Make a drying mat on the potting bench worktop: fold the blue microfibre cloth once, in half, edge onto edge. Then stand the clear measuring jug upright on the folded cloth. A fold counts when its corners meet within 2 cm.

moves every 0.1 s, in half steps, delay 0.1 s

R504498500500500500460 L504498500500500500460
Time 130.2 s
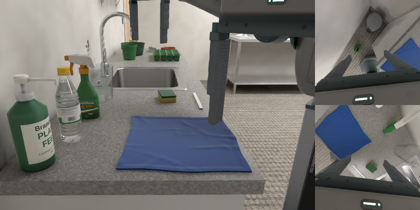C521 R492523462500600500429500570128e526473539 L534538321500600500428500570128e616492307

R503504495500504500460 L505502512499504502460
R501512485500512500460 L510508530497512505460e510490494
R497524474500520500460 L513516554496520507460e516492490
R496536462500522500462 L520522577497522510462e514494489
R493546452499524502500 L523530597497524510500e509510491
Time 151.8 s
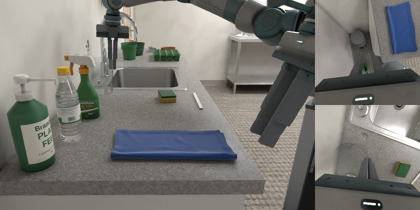C521 R452555507493600499598507521005e533475545 L545551343465594501502500600030e636496293

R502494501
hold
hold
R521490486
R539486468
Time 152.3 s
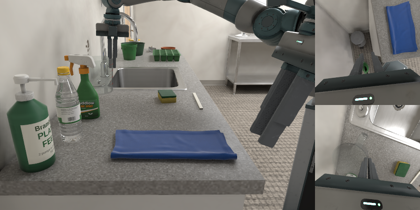C521 R452555507494600499598506520005e533474545 L544551343465594501502500600030e636496293

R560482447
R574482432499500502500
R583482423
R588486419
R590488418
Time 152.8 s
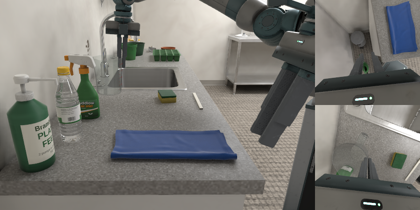C521 R467552493492600499598508520003e538467546 L545551343465594501502500600030e636496293

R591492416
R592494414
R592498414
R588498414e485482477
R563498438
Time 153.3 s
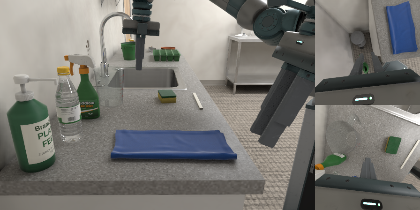C521 R486551475492600499598508520000e539462543 L544551343465594501502500600030e636496293

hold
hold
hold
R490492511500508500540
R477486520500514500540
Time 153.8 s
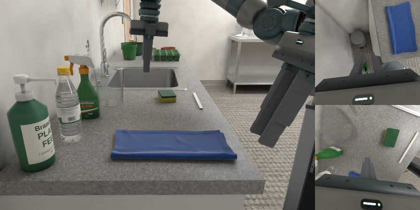C521 R489551472493600499598508520009e538460542 L544551343465594501502500600030e636496293

R457480532500520500540
R444478541500522500516
R433478549500524500500
R431478553500524500500
R435482550500524500500
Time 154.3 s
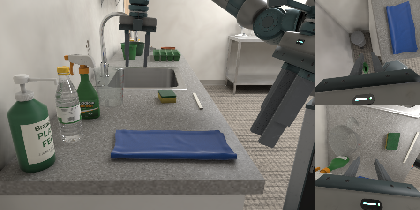C521 R475546481493600500600507502055e538461542 L544551343465594501502500600030e636496293

R443488543500524500500
R453498535500522500500
R464508527502520501500
R476528517
R487548509501506503500
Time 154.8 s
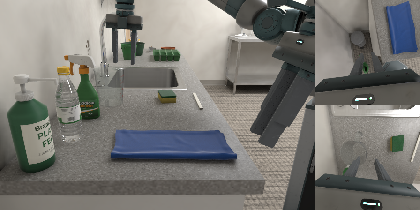C521 R466548487494600501599506488055e535463541 L544551343465594501502500600030e636496293

R496564504
R499568502
R500562500
R500550500
R500530500
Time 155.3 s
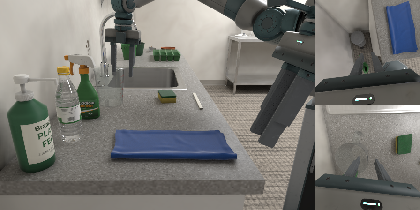C521 R465561488493600501599507487055e531469541 L544551343465594501502500600030e636496293

R502514501
hold
R504498502500500500460
R504496500500500500460
R504496500500500500460
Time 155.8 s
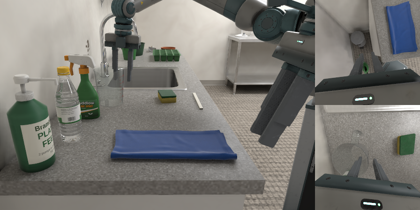C521 R465563488493600501599507487015e531470541 L545551343465594501502500600030e636496293

R503498499500500500485
R502496501
R502486501
R504472502
R504454500
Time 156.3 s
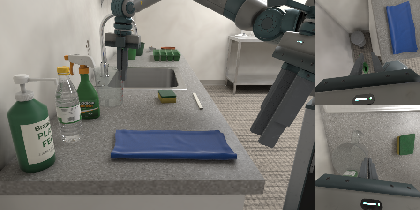C521 R465562488494600501599506487004e531469541 L544551343465594501502500600030e636496293

R504444500
R503454499
hold
hold
hold
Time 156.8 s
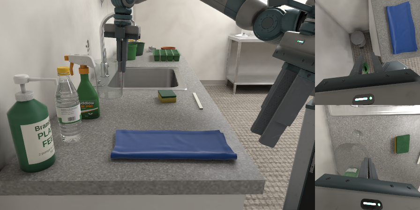C521 R465555488494600501599506487004e532467541 L545551343465594501502500600030e636496293

R504496500
hold
R514492494
R528484480e504482493
R550478463
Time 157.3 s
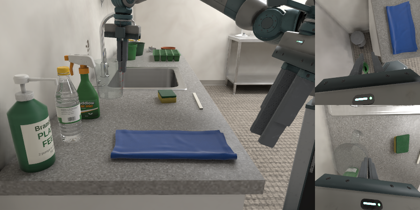C521 R466554487494600501599506487004e533466541 L544551343465594501502500600030e636496293

R570474446
R582480431
R584486421
R581494411
R575496404e476474454
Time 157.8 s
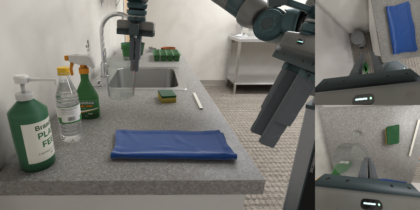C521 R482551472493600501599507487004e534459537 L545551343465594501502500600030e636496293

R572498397
R569496394
R567496393
R567496393497500501500
R565498394
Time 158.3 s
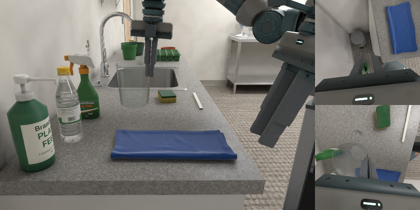C521 R496551450493600502599507487004e528451523 L544551343465594501502500600030e636496293

R565498392
R565498392e481450383
R565498392e478464388
R565498392e464494399
R565500394e448524411
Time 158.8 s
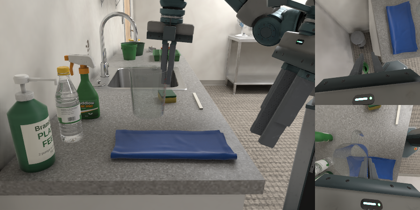C521 R509551427493600502599508487004e524442500 L545551343465594501502500600030e636496293

R559504400e443538418
R555508409e446542419
R549514420e452542422
R541520431e458540427
R534528446e463542436
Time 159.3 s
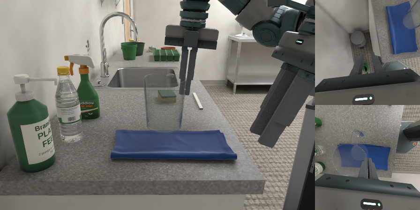C521 R520554409493600502599507487004e513449483 L544551343465594501502500600030e636496293

R524532461e470538449
R517532475e478530460
R509526487
R506518492
hold
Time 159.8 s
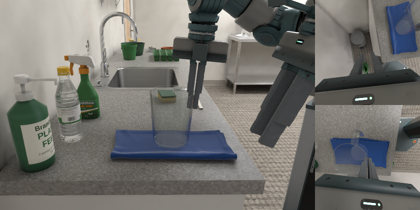C521 R523560403493600501599507487004e509454476 L544551343465594501502500600030e636496293

R504502500
hold
hold
hold
R502498501500500500540
R502498501500500500540
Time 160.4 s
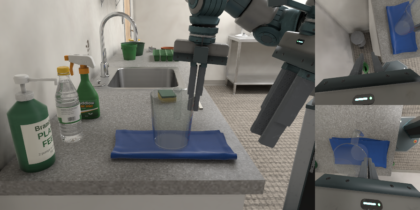C521 R524561403493600501599507487004e509454475 L544551343465594501502500600030e636496293

R502498501500500500540
R503498499500500500513
hold
hold
hold
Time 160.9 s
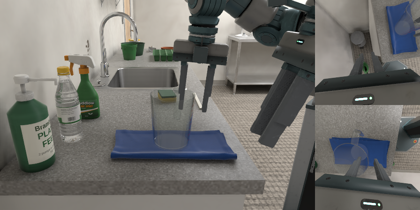C521 R524561403493600501599507487050e509454475 L544551343465594501502500600030e636496293

hold
R504492502
R504478502
R506458501
R507438499
R511418501
R513402502e527468522
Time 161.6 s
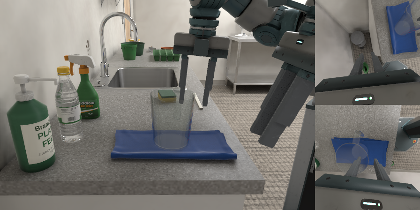C521 R524554403493600500599507487050e512450479 L544551343465594501502500600030e636496293

R517396502e527468522
R521402504e528468521
R522412505e526470515
R520426505e523474512
R516446504e515482505
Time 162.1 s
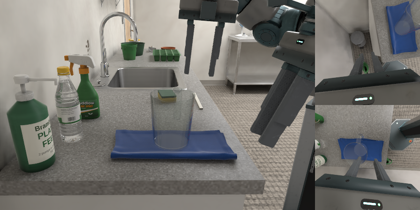C521 R527534403493600500599507487050e518443484 L545551343465594501502500600030e636496293

R512470504
hold
hold
hold
hold
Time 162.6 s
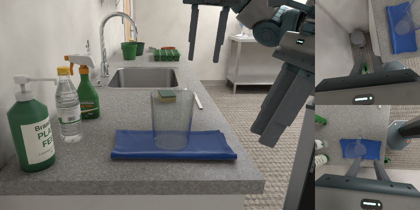C521 R529529404493600501599507487050e519442485 L544551343465594501502500600030e636496293

hold
hold
hold
hold
hold
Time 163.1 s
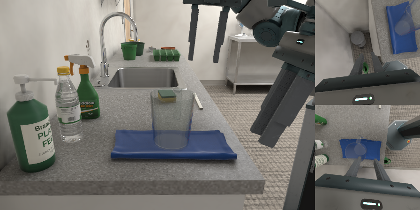C521 R529529404493600501599507487050e519442485 L544551343465594501502500600030e636496293

hold
hold
hold
hold
hold
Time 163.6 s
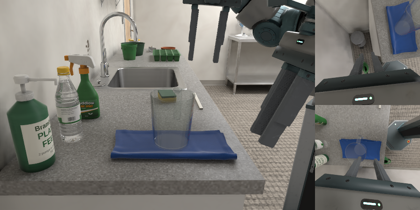C521 R529529404493600501599507487050e519442485 L544551343465594501502500600030e636496293

done
